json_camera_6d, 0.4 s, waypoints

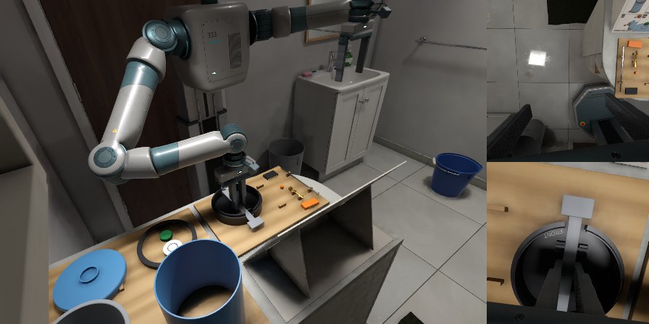R -16 146 899, 5 83 56, -83 34 -43, 20. L 381 -319 934, 5 83 56, -75 40 -53, 128. Base. Camera 655, -5 -83 -56
{"right": {"position": [-0.016, 0.146, 0.899], "rotation": [0.551, 0.443, -0.707, -0.833, 0.344, -0.433], "gripper": 0.020}, "left": {"position": [0.381, -0.319, 0.934], "rotation": [0.663, 0.392, -0.638, -0.747, 0.404, -0.528], "gripper": 0.128}, "base": [0.000, 0.000, 0.000]}

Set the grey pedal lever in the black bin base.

{"right": {"position": [-0.019, 0.151, 0.896], "rotation": [0.550, 0.437, -0.712, -0.833, 0.342, -0.434], "gripper": 0.000}, "left": {"position": [0.381, -0.318, 0.934], "rotation": [0.663, 0.392, -0.637, -0.747, 0.404, -0.528], "gripper": 0.128}, "base": [0.000, 0.000, 0.000]}
